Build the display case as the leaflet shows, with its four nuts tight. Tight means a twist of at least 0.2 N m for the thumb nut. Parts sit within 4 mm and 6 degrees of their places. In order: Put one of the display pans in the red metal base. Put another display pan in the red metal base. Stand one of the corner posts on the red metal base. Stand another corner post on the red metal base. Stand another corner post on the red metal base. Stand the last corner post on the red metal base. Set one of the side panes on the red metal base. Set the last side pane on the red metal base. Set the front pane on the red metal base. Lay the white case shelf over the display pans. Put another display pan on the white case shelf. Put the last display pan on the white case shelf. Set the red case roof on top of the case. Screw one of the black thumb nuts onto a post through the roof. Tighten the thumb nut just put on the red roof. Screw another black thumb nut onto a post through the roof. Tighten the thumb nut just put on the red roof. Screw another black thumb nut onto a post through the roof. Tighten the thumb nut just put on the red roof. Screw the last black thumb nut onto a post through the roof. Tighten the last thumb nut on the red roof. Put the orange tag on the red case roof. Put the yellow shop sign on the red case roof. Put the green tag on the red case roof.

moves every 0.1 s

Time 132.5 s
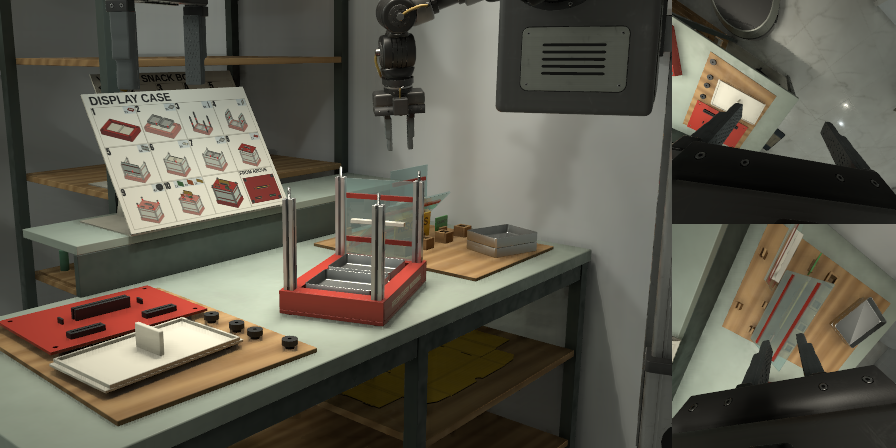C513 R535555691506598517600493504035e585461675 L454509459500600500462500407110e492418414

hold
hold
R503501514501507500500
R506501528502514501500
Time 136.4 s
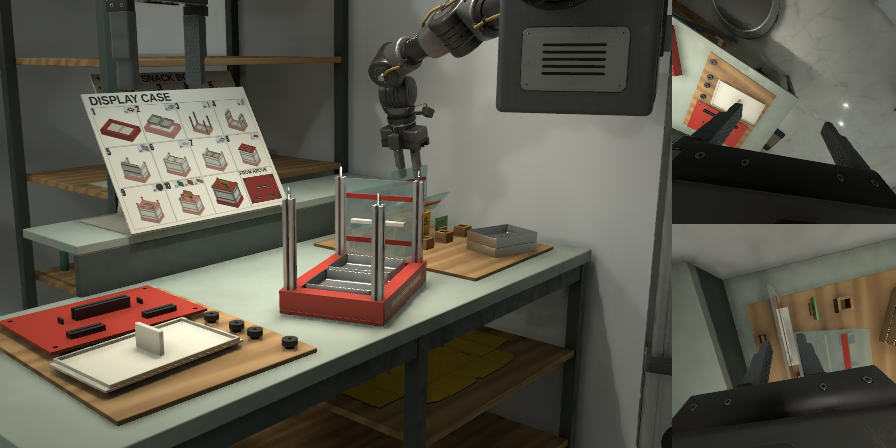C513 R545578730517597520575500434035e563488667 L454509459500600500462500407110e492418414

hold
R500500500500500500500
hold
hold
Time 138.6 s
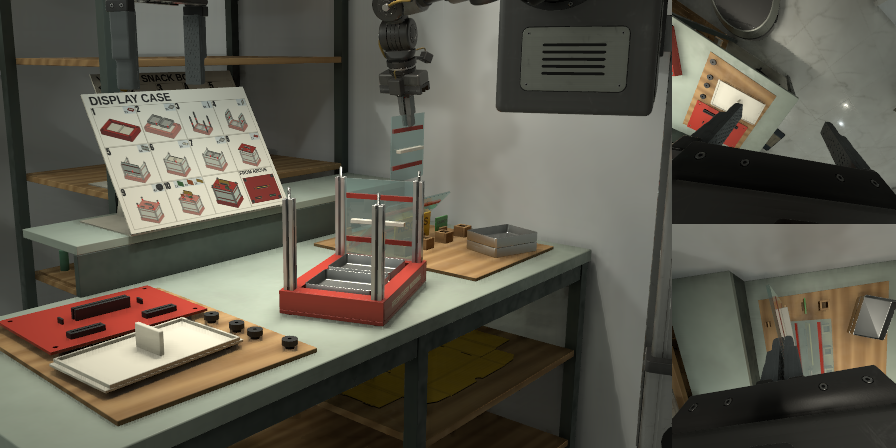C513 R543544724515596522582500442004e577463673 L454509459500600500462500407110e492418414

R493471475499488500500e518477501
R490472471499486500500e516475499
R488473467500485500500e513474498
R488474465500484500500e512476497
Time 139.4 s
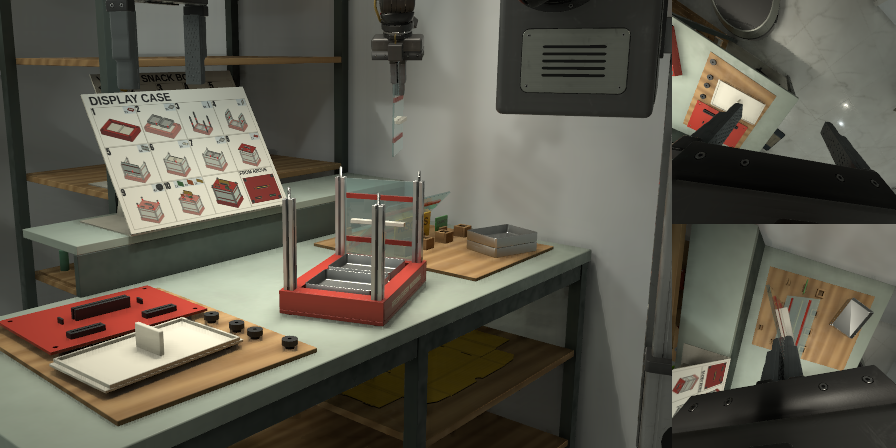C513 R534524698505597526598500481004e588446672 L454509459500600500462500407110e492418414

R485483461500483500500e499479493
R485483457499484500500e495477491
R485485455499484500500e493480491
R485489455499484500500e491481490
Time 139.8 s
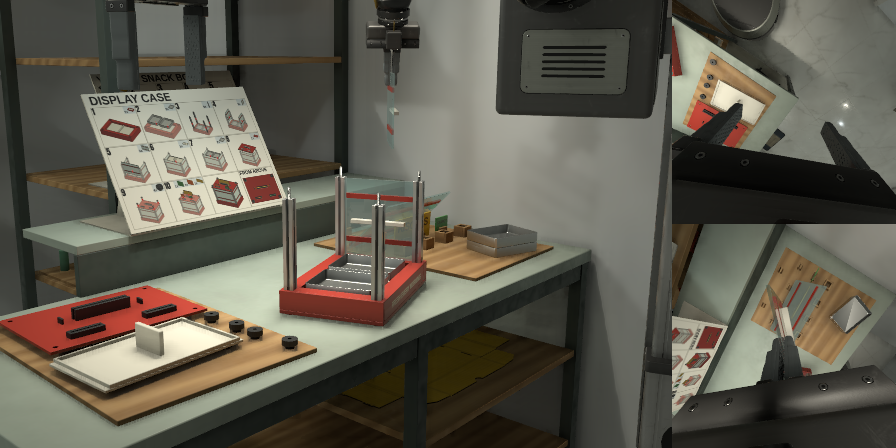C513 R528518681499596526600500504004e587438669 L454509459500600500462500407110e492418414

R485492455500485500500e488480489
R485496454500485500500e485482489
R487499456499486500500e484488490
R491500470499491500500
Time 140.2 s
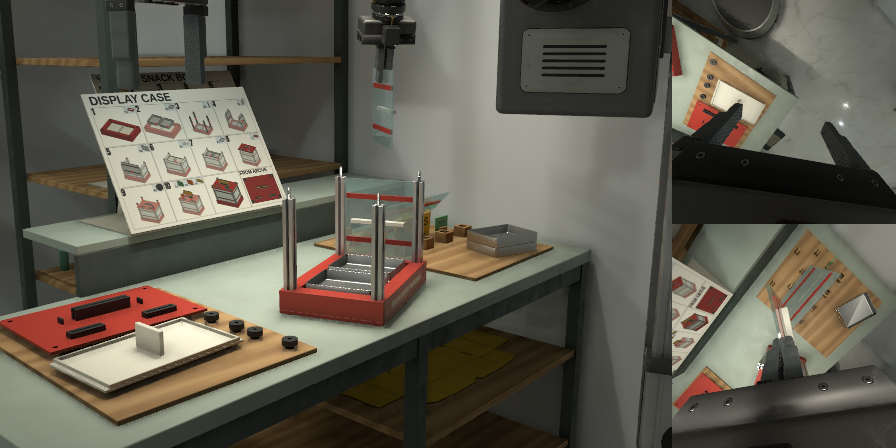C513 R523517664494596526597500523004e582431665 L454509459500600500462500407110e492418414

R496500487
hold
hold
hold
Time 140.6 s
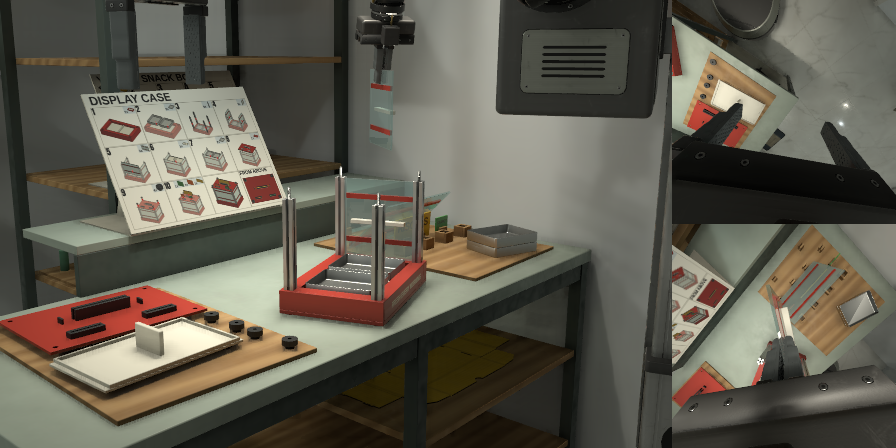C513 R522517663493597525597500524004e581431664 L454509459500600500462500407110e492418414

R500500500
R497500489500497500500
R492500470500491500500
R488500455500487500500
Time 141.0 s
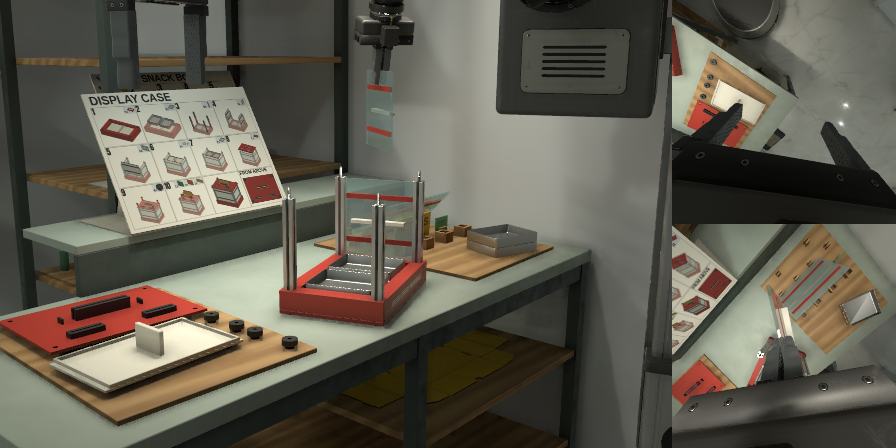C513 R520517656491597525595500531004e579430663 L454509459500600500462500407110e492418414

R487501450500486500500
R487502449500485500500e471489483
R487502450500485499500e471488480
R487500450499485500500e470488478
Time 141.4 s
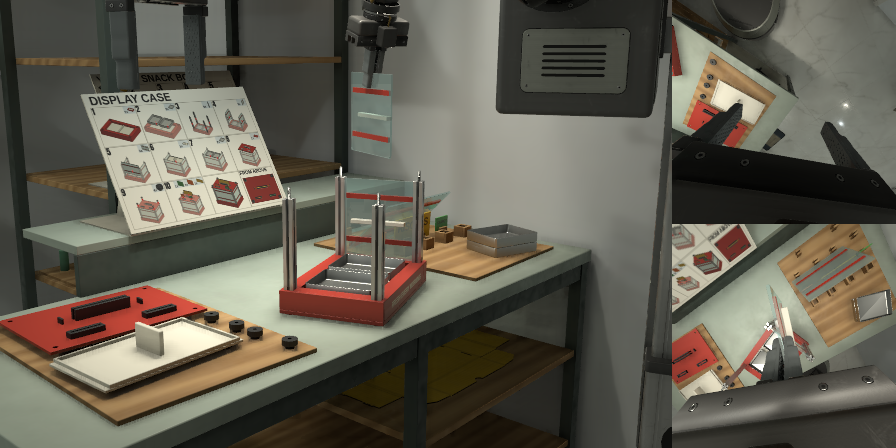C513 R515518636487596523587499550004e567426656 L454509459500600500462500407110e492418414

R487499452499486500500e472490478
R486497452500485500500e472490476
R486498451500485500500e471492473
R487497451500485500500e472491472
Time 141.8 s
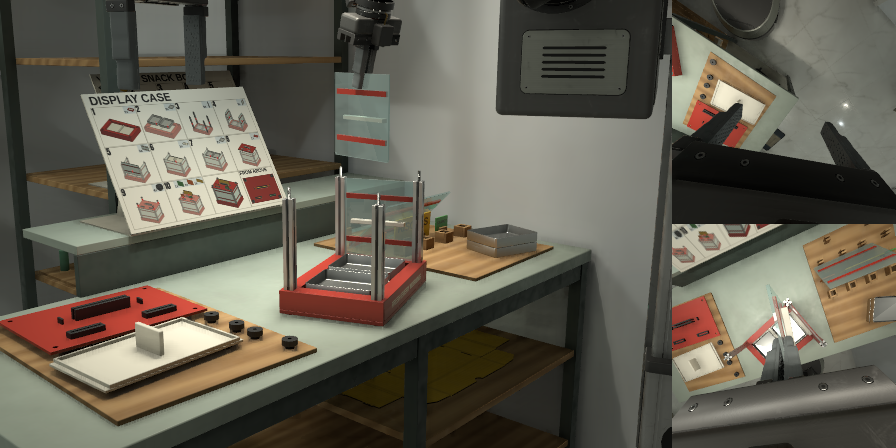C513 R509517617483596520575500566004e556422647 L454509459500600500462500407110e492418414

R488497451499485500500e473491471
R488498452499486500500e474493471
R486499452499486500500e474495469
R486499453500486500500
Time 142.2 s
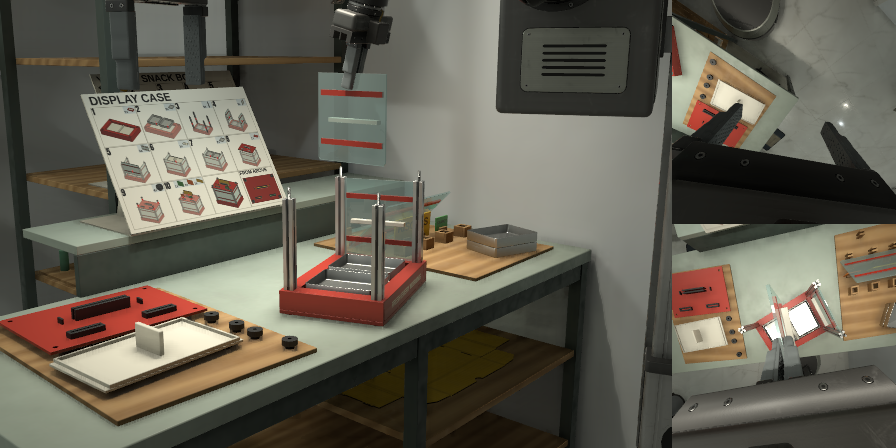C513 R504517598479597516561500580004e545419635 L454509459500600500462500407110e492418414

R488499453500485500500
R489499456500487500500
R490499460500488500500
R491499465500490500500
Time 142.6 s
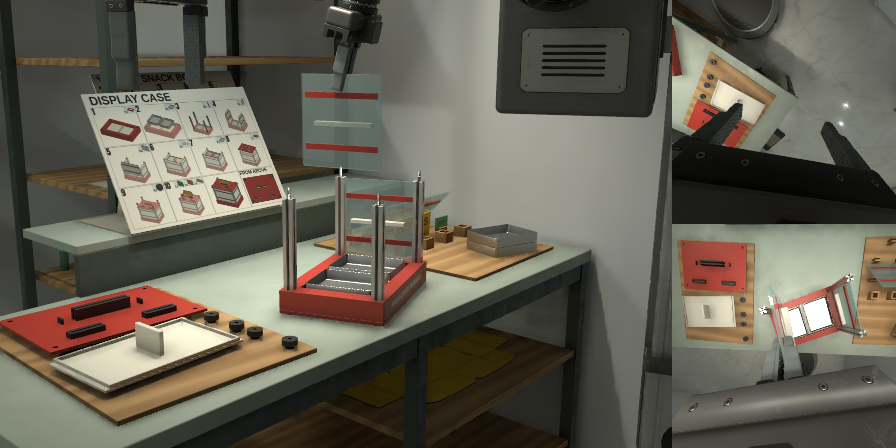C513 R499516581477597512545499589004e536418623 L454509459500600500462500407110e492418414

R492500472499491501500
R493501477499493500500e493499483
R495501482500494500500e494499485
R497502488500496500500e495501489
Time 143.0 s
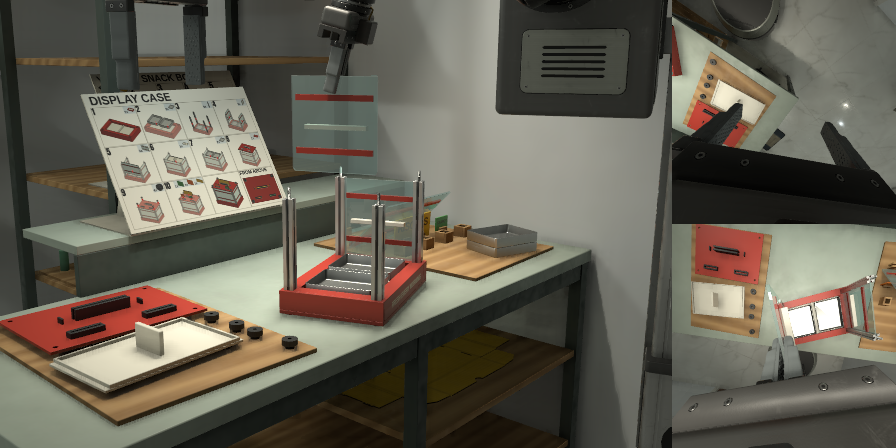C513 R497517572476597510537499593004e532418615 L454509459500600500462500407110e492418414

R499505492
R499507496
R500506499
R500505500
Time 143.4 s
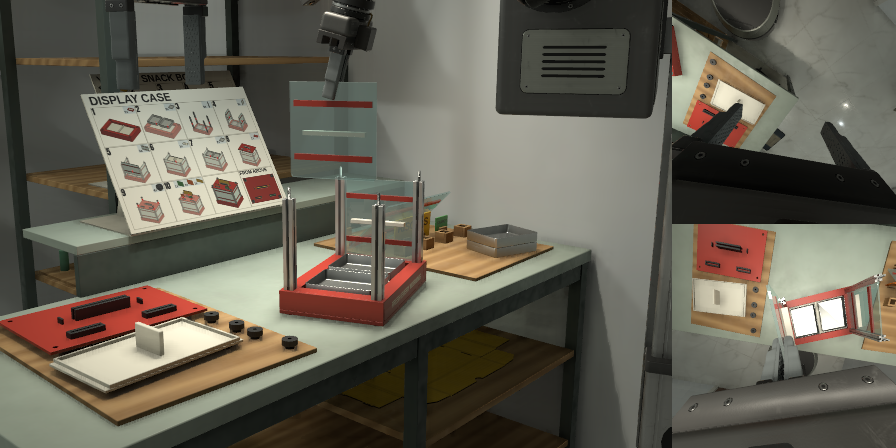C513 R496519571476597509536500593004e530420614 L454509459500600500462500407110e492418414

R501505501
R501505501
R500504501
R500503500
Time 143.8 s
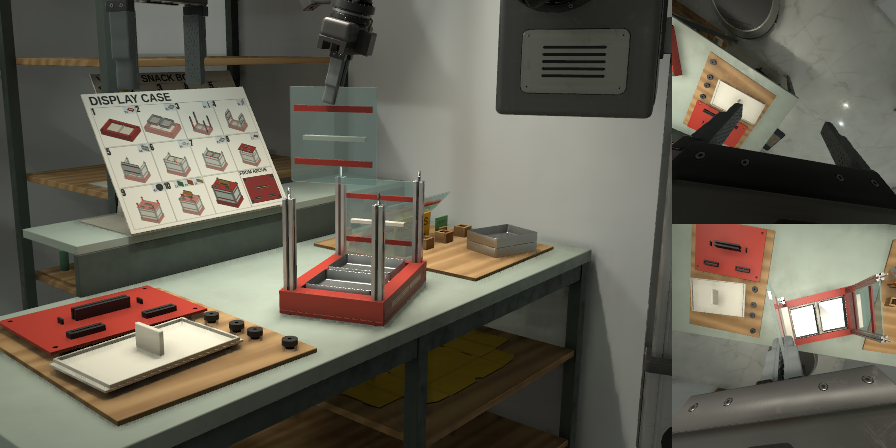C513 R496521571476597509536500593004e529421614 L454509459500600500462500407110e492418414

hold
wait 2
R501500501
R500501501
R500502500
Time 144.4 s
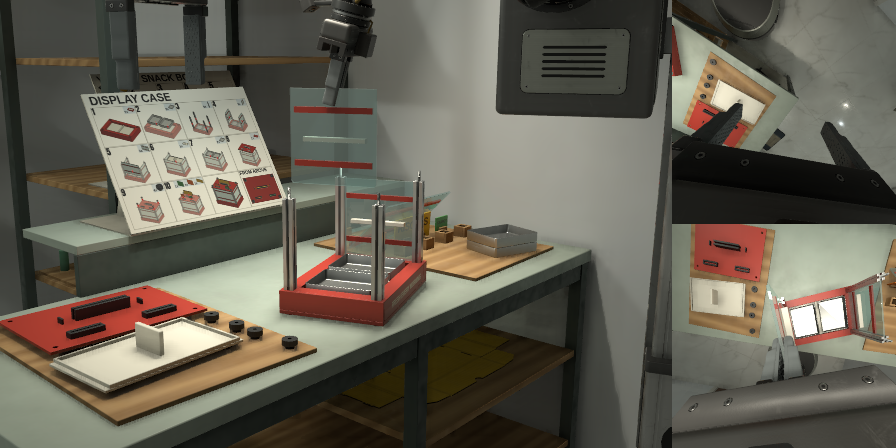C513 R496522571476597509536500593004e529422614 L454509459500600500462500407110e492418414

R499502500
R500503500
R500504500
R501504499
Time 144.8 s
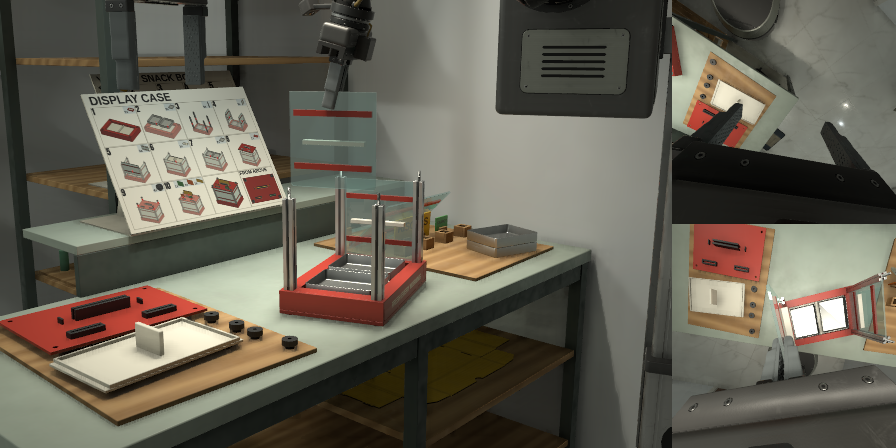C513 R496523571476597509536500593004e528423614 L454509459500600500462500407110e492418414

R501504500
R501504500
R500504500
R500504499500499500500
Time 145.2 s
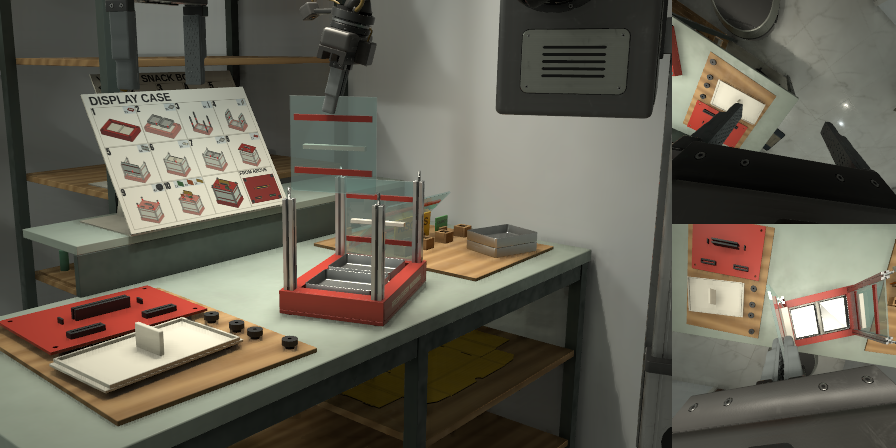C513 R496525571476597509536500593004e527424613 L454509459500600500462500407110e492418414

R500504500
R500504500
R500504501
R501503500
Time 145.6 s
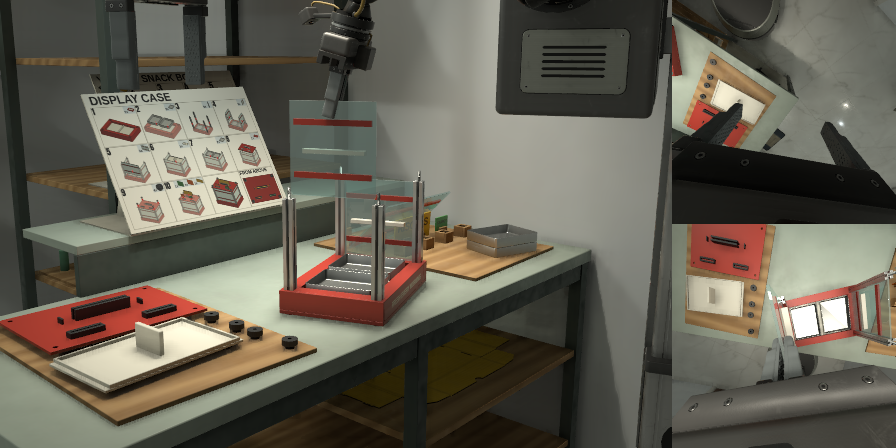C513 R496527571476597509535500594004e526426613 L454509459500600500462500407110e492418414

R501503500
hold
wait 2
R500500500
hold
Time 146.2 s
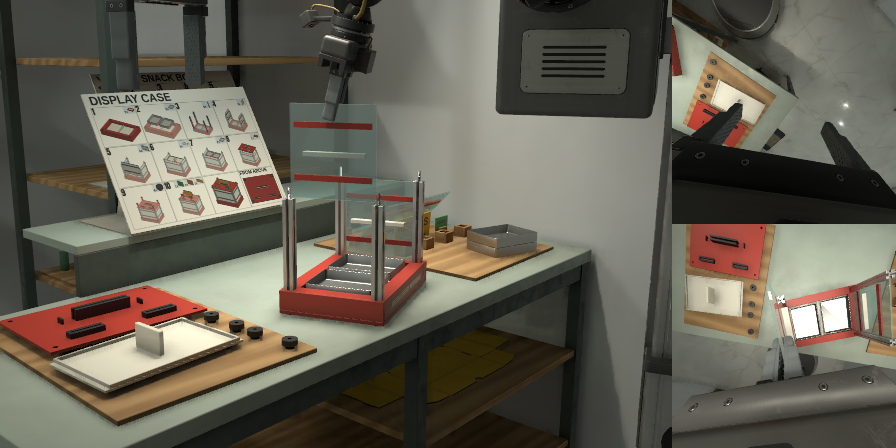C513 R496528571476597509535500594004e526426613 L454509459500600500462500407110e492418414

R500501501500501500500
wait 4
R501500500
hold
R501501500
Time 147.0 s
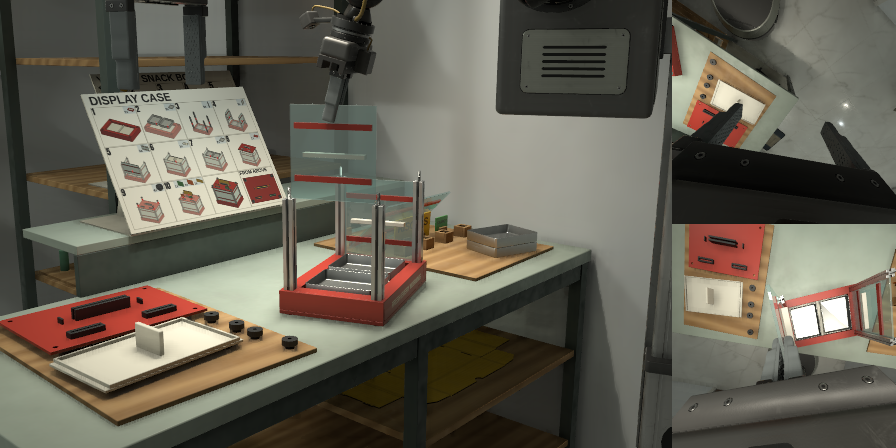C513 R496528571476597509536500593004e526427613 L454509459500600500462500407110e492418414

R501502500
R501503500
R500503500
R500502500
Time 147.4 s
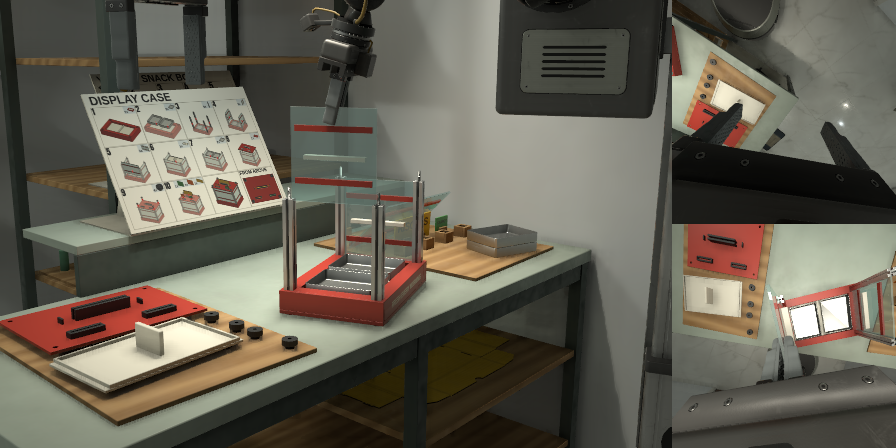C513 R497530571476597509536500593004e525428613 L454509459500600500462500407110e492418414

R500502500
R501502500
R501503499
hold
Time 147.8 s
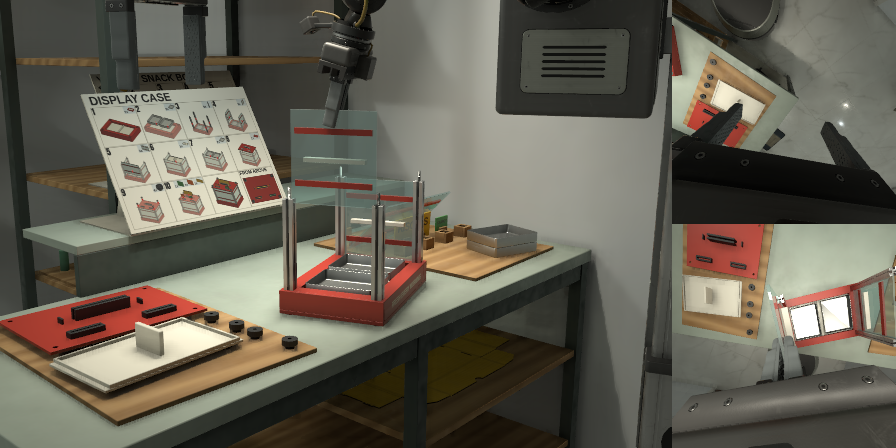C513 R497531571476597509536500593004e525429613 L454509459500600500462500407110e492418414

R500501500
hold
hold
R501500500
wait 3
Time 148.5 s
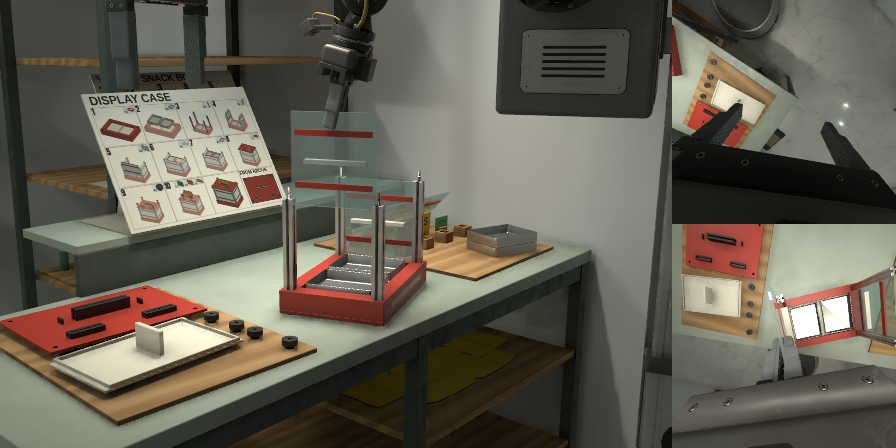C513 R497531571476597509536500593004e524429613 L454509459500600500462500407110e492418414

R500504499
R500510499
R501514499
R501515500
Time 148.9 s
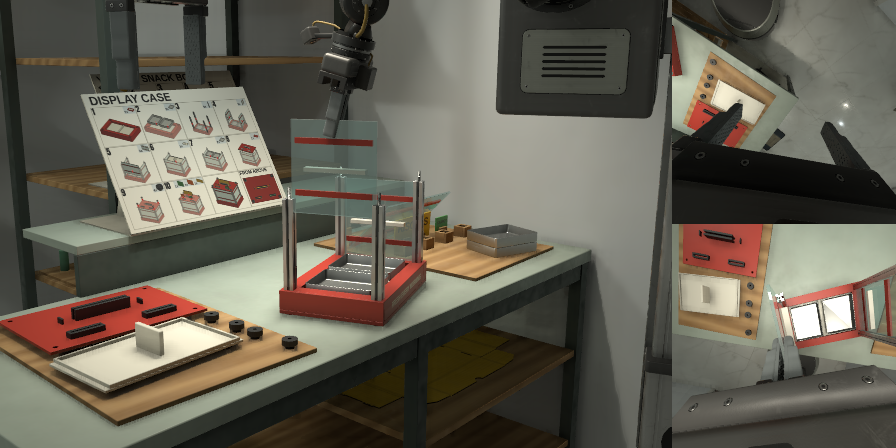C513 R497535570476597509536500593004e523432612 L454509459500600500462500407110e492418414

R501516500e493510496
R500517500
R500517499
R500517500
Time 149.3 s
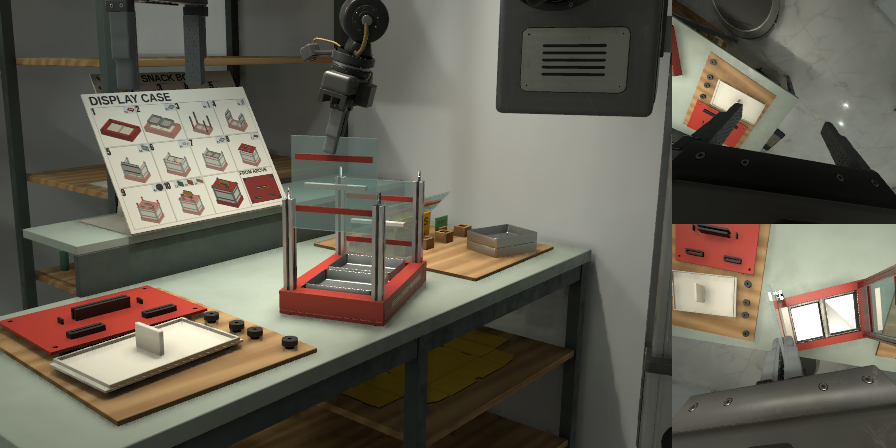C513 R497541570476597509536500593004e520436611 L454509459500600500462500407110e492418414

R500516501
R500515501
R501516501
R501516500
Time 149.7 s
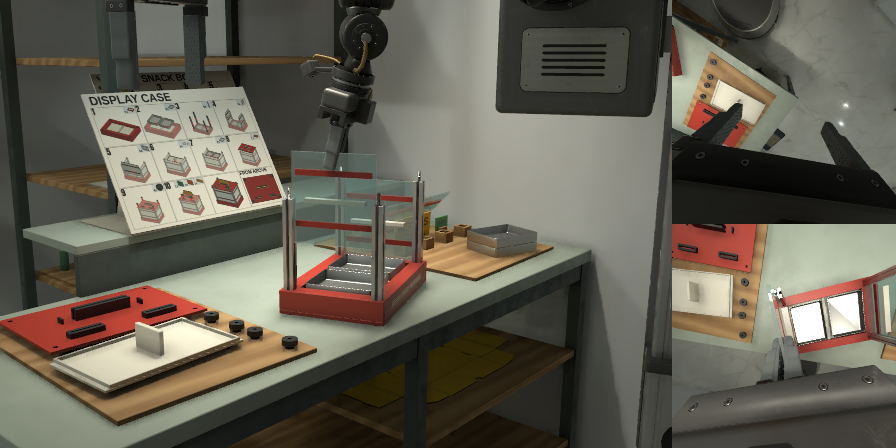C513 R497548571476597509536500593004e518442611 L454509459500600500462500407110e492418414

R501517500
R501516500
R501517501
R501517502
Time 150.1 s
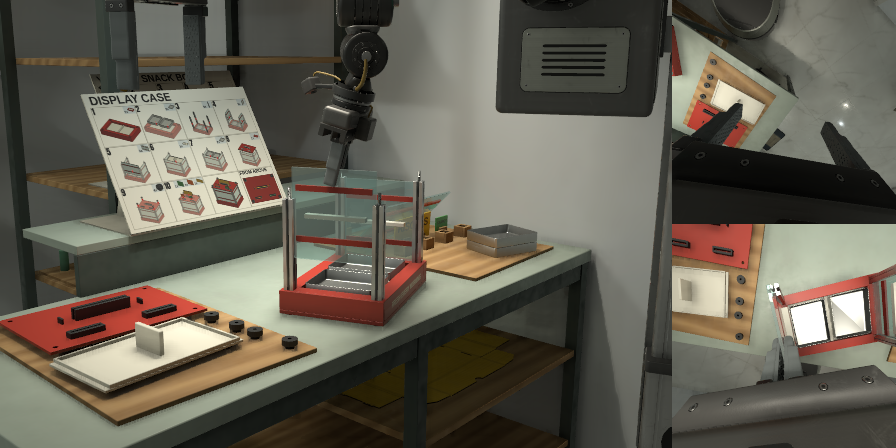C513 R497556571476597509536500593004e515448611 L454509459500600500462500407110e492418414

R500517501
R500516500e496512496
R500517499
R500516499
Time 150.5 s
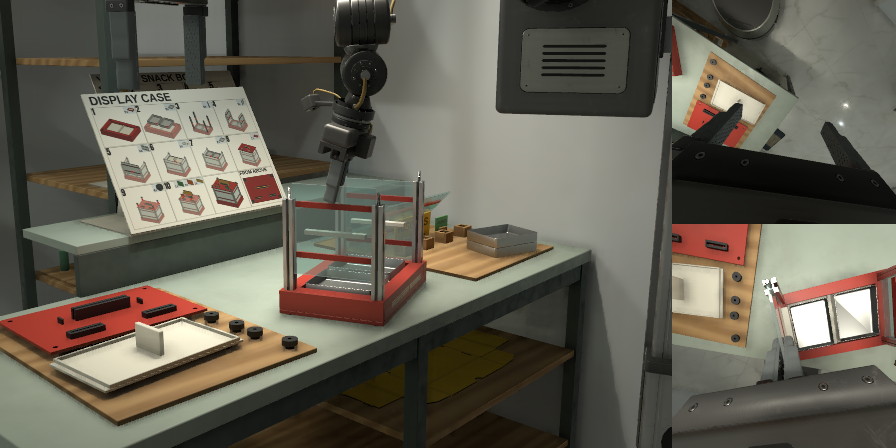C513 R497562571476597509536500593004e514454610 L454509459500600500462500407110e492418414

R500515499
R499513501
R500510501
R500507501
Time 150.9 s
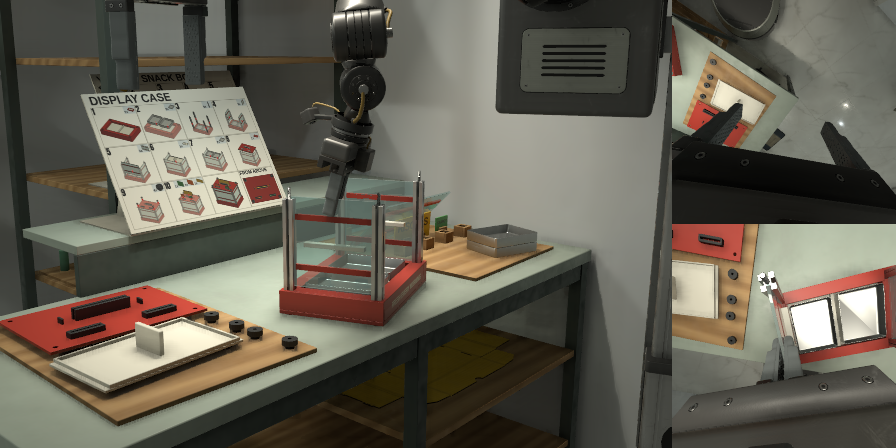C513 R496567571476597509536500593004e513459610 L454509459500600500462500407110e492418414

R501505500
R501503500
R501502500
R500502500
